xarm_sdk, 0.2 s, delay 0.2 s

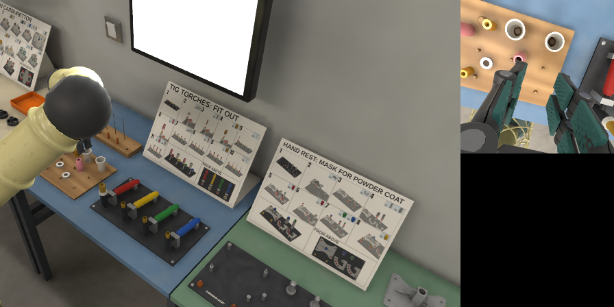R 619 -83 157, 7 -1 -100, 0 -100 1, 36. Base. Camera 21 -1010 1026, 66 39 -64, 57 -81 10
arm.set_servo_cartesian([618.7, -83.4, 156.6, 179.7, -4.0, -0.2])
arm.set_gripper_position(276)
base.move(0.0, 0.0, 0.0)

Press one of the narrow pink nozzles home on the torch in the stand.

arm.set_servo_cartesian([629.2, -47.4, 110.7, 180.0, -0.1, -0.2])
arm.set_gripper_position(330)
base.move(0.1, 0.0, 0.0)
